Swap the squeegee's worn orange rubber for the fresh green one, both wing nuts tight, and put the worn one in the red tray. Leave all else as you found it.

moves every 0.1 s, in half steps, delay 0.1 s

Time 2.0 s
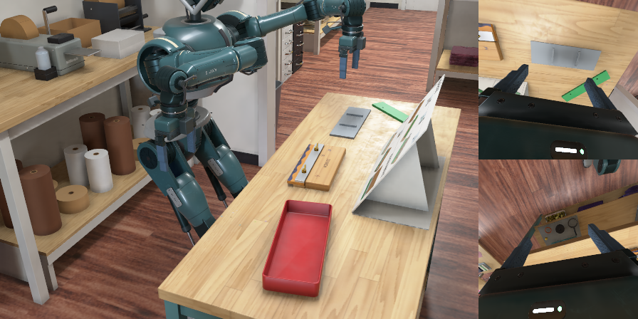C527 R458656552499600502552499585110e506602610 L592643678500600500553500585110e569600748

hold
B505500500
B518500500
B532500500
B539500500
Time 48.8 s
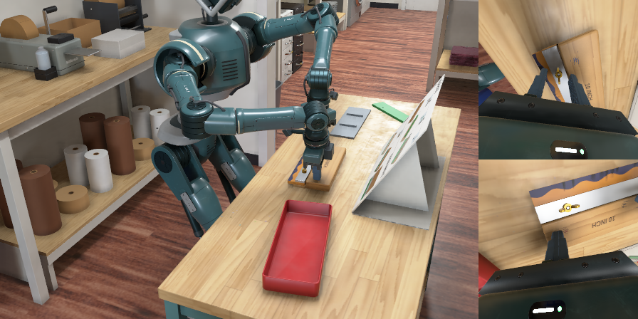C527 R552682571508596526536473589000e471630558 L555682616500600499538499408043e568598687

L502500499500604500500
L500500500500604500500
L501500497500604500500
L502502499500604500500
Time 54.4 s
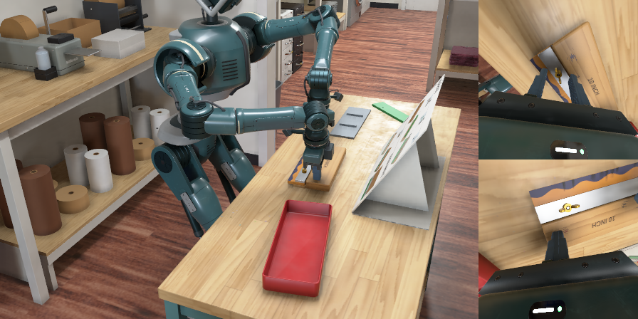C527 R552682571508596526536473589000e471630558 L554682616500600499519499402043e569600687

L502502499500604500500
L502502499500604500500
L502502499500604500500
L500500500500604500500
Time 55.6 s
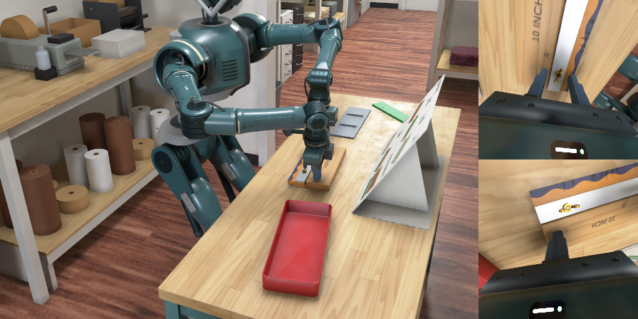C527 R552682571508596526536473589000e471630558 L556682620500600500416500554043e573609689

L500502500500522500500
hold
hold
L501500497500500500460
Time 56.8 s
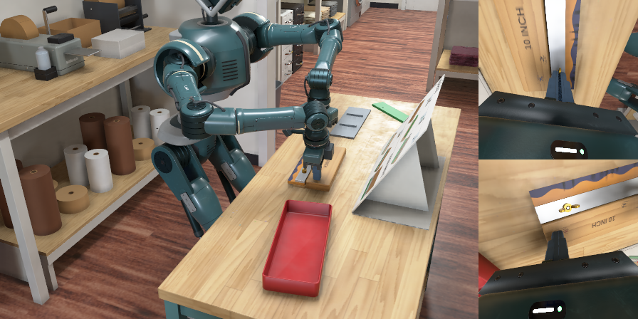C527 R552682571508596526536473589000e471630558 L556682620500600500421500562003e573610690

L499500498500456500500
L501500497500418500500
L501500497500400500500e494484496
L501500497500396500500
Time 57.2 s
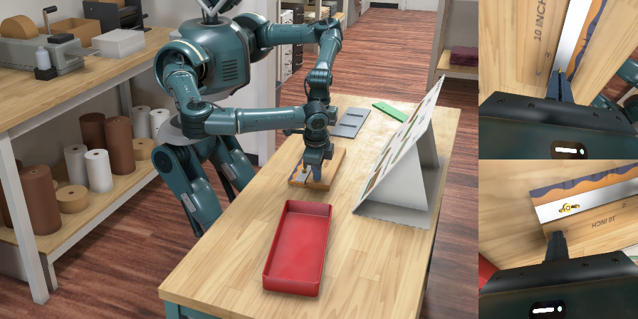C527 R552682571508596526536473589000e471630558 L555682620500600500400500506003e573608689

L501500497500396500500
L502500499500394500500
L501500497500394500500
L501498497500396500500
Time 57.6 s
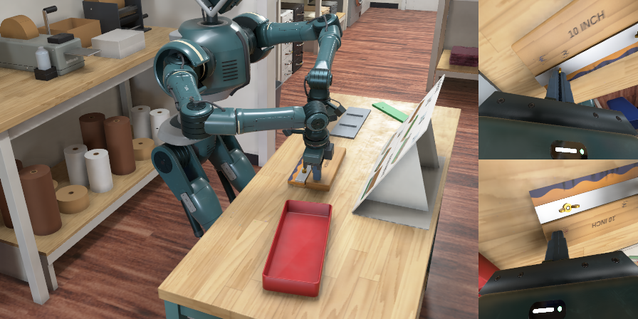C527 R552682571508596526536473589000e471630558 L554682618500600500426500433003e572605689

L501498497500396500500e491478495
L503498497500396500500
L502496499500396500500
L502496499500396500500
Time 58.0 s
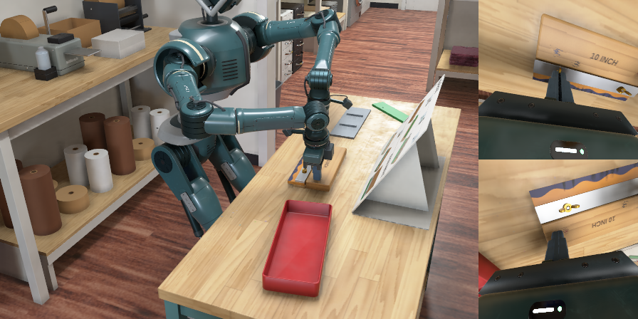C527 R552682571508596526536473589000e471630558 L554682616500600499494499400003e570601688

L500498500500396500500
L500498500500394500500
L500496500501396502500
L500496500501404502500
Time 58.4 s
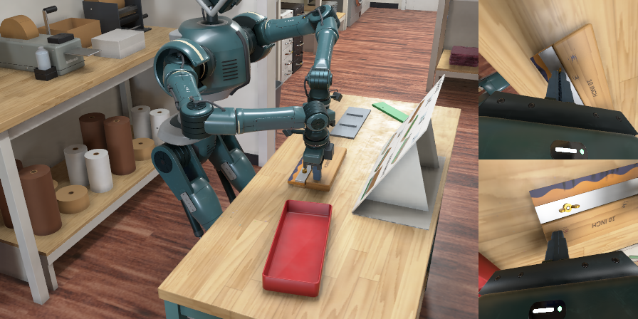C527 R552682571508596526536473589000e471630558 L556682615500600500566500425003e568598687

L500496500500438500500
hold
hold
hold
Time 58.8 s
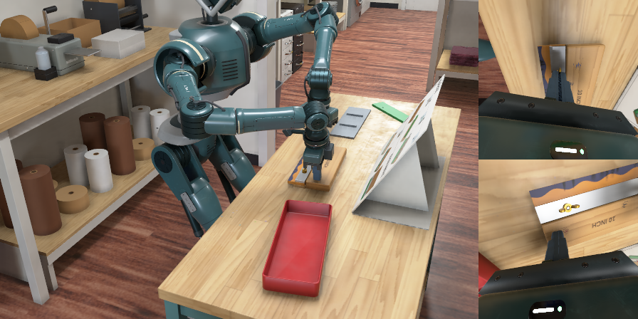C527 R552682571508596526536473589000e471630558 L556682615501600500579499438003e567596686

L501498502500500500540
hold
hold
hold
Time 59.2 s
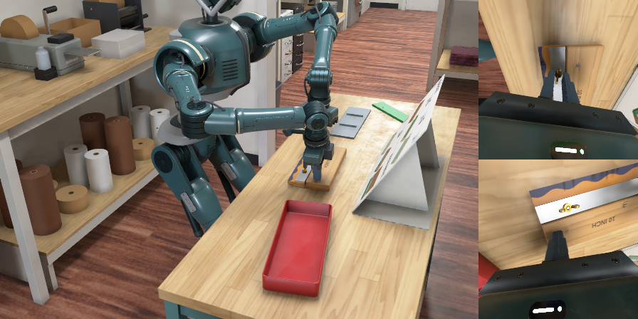C527 R552682571508596526536473589000e471630558 L556681615501600500579499438025e567596686

hold
hold
hold
hold
L499500498500524500500
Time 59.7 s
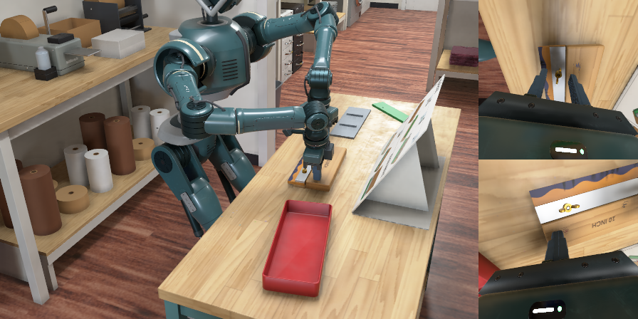C527 R552682571508596526536473589000e471630558 L556681615501600500579499438043e567596686

L500500500500564500500
L500502500501594502500
L500502500501604502500
L500502500500604500500
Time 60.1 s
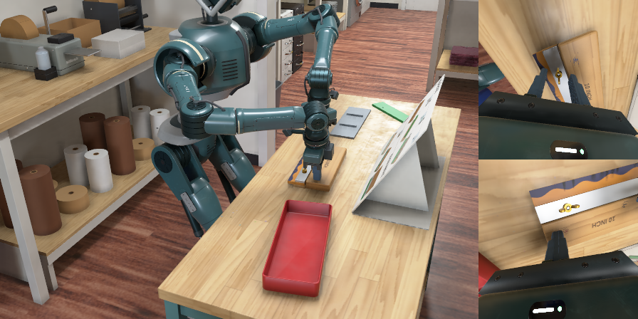C527 R552682571508596526536473589000e471630558 L555681616500600500529500404043e569600687

L500500500499604498500
L500500500500604500500
L500502500500604500500e505512502
L499502498500604500500
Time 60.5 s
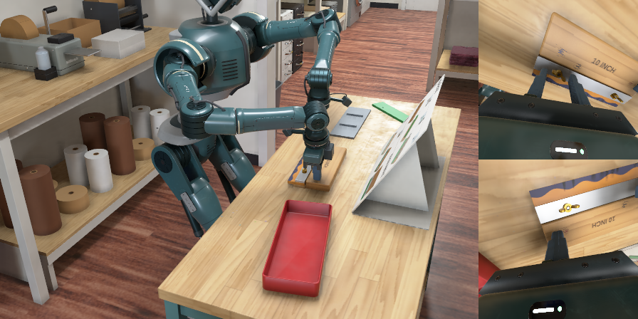C527 R552682571508596526536473589000e471630558 L554681617500600500461500408043e571603688

L497502499500604500500
L500500500500604500500
L500500500500604500500
L499502498500604500500
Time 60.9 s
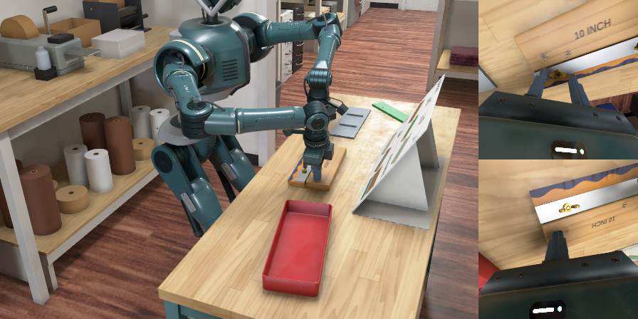C527 R552682571508596526536473589000e471630558 L554682619500600500404500471043e572606689

L502502499500604500500
L502500499500604500500
L500502500500604500500
L497502499500580500500
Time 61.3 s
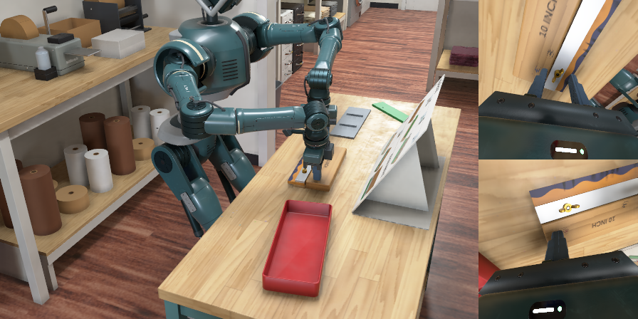C527 R552682571508596526536473589000e471630558 L556682620500600500408500539043e573610689

L500502500500538500500
L502500499500510500500
hold
hold
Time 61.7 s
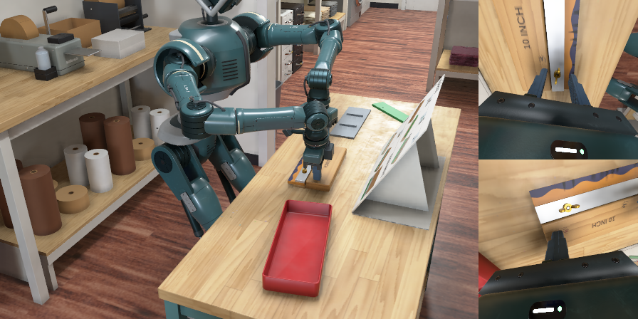C527 R552682571508596526536473589000e471630558 L556682620500600500421500562043e573610690

L500500500500500500460
L500500500500500500460
L500500500500500500460
L500502500500500500467
hold
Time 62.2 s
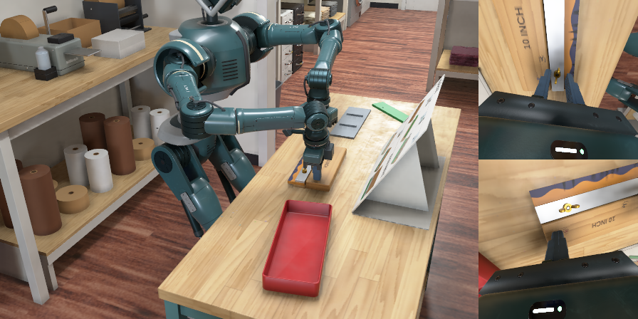C527 R552682571508596526536473589000e471630558 L556682620500600500422500562019e573610690

hold
L500500500
hold
L500500500501476502500
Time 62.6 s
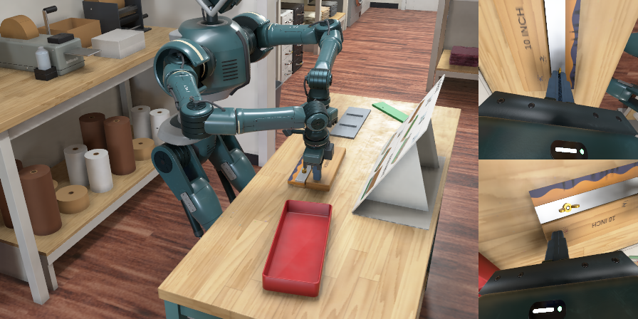C527 R552682571508596526536473589000e471630558 L556682620500600500422500562003e573610690

L499500498501434502500e495484498
L499500498502406499500
L499498498500398500500
L499498498500396500500
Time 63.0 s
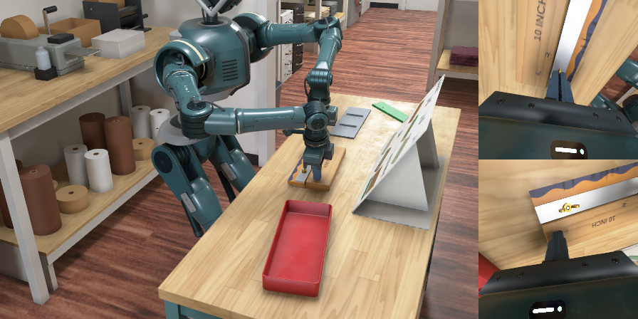C527 R552682571508596526536473589000e471630558 L555682620499600500400499506003e572607689

L499498498500396500500
L500498500500396500500
L500498500500394500500
L500496500500394500500
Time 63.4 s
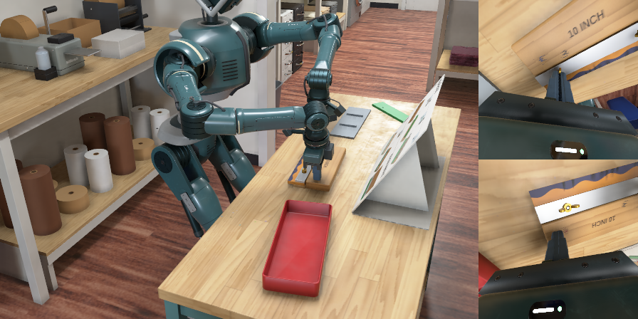C527 R552682571508596526536473589000e471630558 L554682618500600499426499433003e571605689

L500496500500396500500
L500496500500396500500
L502496499500396500500
L503496501501396502500
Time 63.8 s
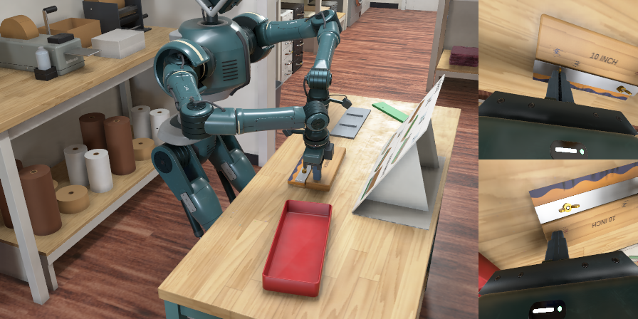C527 R552682571508596526536473589000e471630558 L554682616500600499485499401003e570601688

L502496499501396502500e487474495
L500498500501396502500
L500496500500396500500
L501496502500418500500
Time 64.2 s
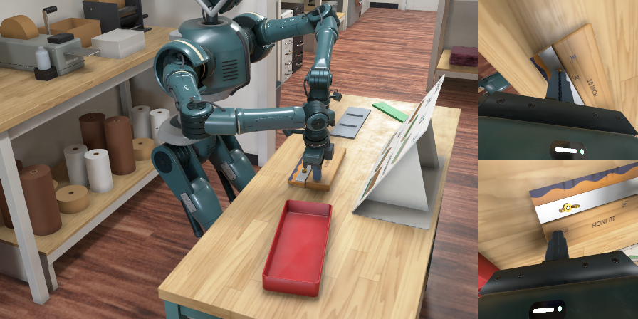C527 R552682571508596526536473589000e471630558 L556682615501600499566499425003e567596686

L501496502501460502500
hold
hold
L501496502500500500540
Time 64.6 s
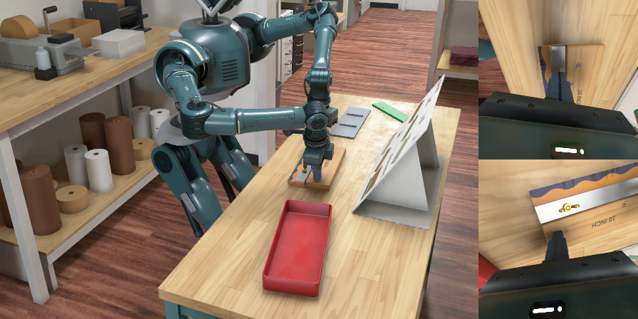C527 R552682571508596526536473589000e471630558 L556682615500600500579500439003e566596686

hold
hold
hold
hold
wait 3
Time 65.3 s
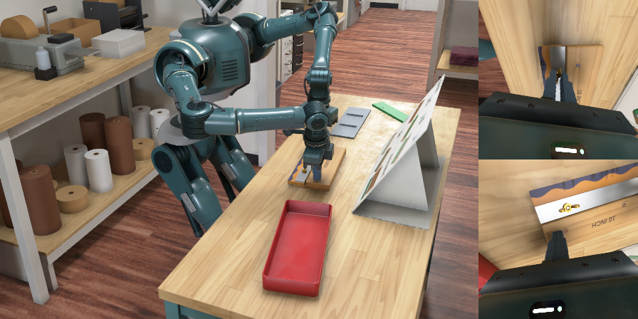C527 R552682571508596526536473589000e471630558 L556681615500600500579500439023e566595686

hold
hold
hold
hold
